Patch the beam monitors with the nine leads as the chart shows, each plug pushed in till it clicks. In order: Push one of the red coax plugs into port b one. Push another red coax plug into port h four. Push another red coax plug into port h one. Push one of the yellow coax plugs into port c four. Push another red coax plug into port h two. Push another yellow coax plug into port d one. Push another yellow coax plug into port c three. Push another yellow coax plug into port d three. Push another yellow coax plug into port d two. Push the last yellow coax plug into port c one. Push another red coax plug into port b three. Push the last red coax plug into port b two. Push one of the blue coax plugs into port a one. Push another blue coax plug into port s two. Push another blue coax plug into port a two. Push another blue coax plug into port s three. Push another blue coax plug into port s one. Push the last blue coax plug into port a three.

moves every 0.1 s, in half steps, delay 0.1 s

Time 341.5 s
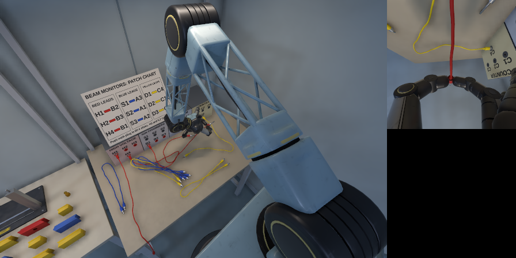C549 R522684433567553553443490582006t500483658i530627655m500512661r470626656e497537370

R491362463522482457500
R480364449524480459500
R467372434524480462500
R457380424525480463500
R447388414525480466500
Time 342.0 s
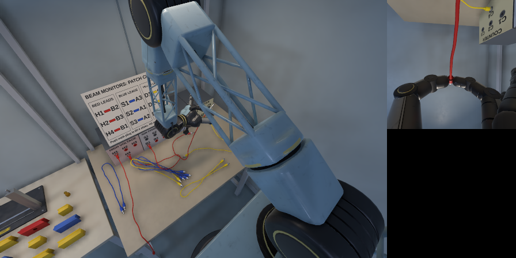C549 R518653422568523570429495570006t500483658i530627655m500512661r470626656e482523351

R440396407524480470500
R433404406521478476500
R430410408517480483500
R427414408511480489500
R425416408506482494500
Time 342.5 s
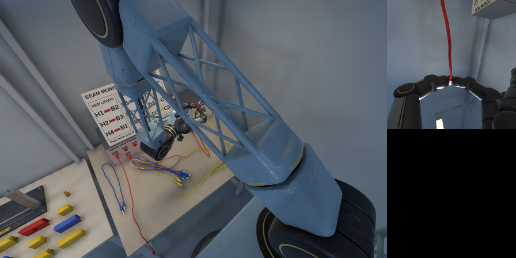C549 R502628399555499584416499555006t500483658i530627655m500512661r470626656e472512328

R419418406503484497500e511432415
R416420406501486499500
R415420407501488499500
R415418407501490499500
R417412407
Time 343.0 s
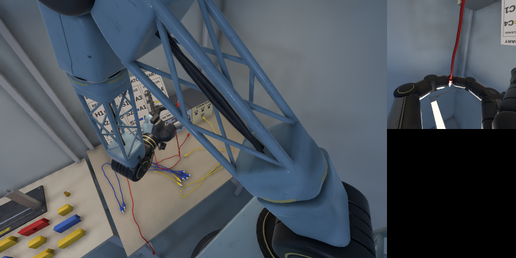C549 R480605374542497591409500542006t500483658i530627655m500512661r470626656e478495306

R423408410
R430400420
R440396432
R453392448
R466394461
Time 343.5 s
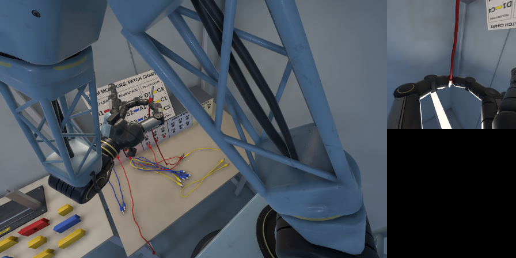C549 R464583356541497591409500541006t500483658i530627655m500512661r470626656e491481291

R476400473
R484406482
R491416492
R496426496
R500438500
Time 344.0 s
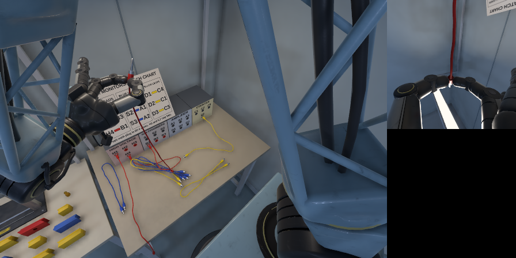C549 R460557350542497591409500542006t500483658i530627655m500512661r470626656e506472284

R500448500
R500458500
R500468500
R500482500
hold
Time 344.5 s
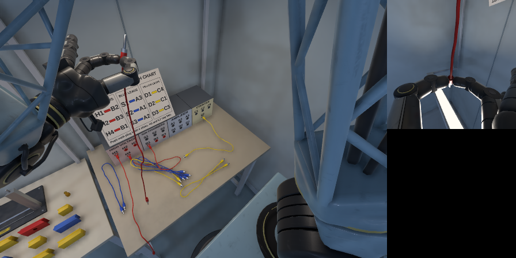C549 R460548350542497591409500542006t500483658i530627655m500512661r470626656e513469282

hold
hold
hold
hold
hold
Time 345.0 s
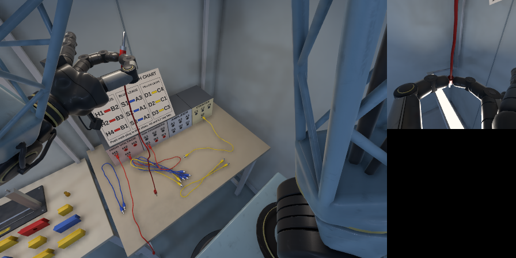C549 R460547350542497591409500542006t500483658i530627655m500512661r470626656e513469282

hold
hold
hold
hold
hold
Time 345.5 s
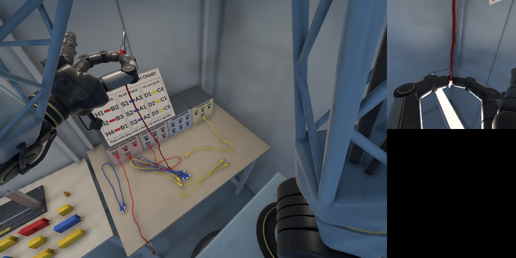C549 R460547350542496591409500542006t500483658i530627655m500512661r470626656e513469282

hold
hold
hold
hold
hold
